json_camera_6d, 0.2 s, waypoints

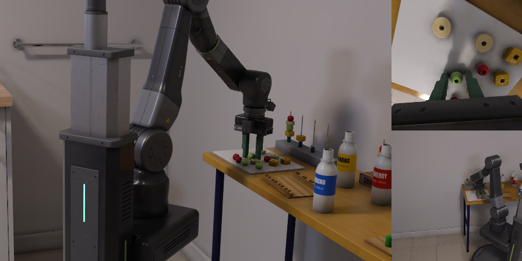R 173 76 1997, -4 98 22, 82 16 -55, 33. Base. Camera 1352, 4 -97 -22
{"arm": {"position": [0.173, 0.076, 1.997], "rotation": [0.571, -0.155, 0.806, 0.820, 0.159, -0.550], "gripper": 0.033}, "base": [0.000, 0.000, 0.000]}

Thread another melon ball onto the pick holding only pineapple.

{"arm": {"position": [0.173, 0.076, 1.997], "rotation": [0.572, -0.156, 0.806, 0.820, 0.159, -0.551], "gripper": 0.030}, "base": [0.000, 0.000, 0.000]}
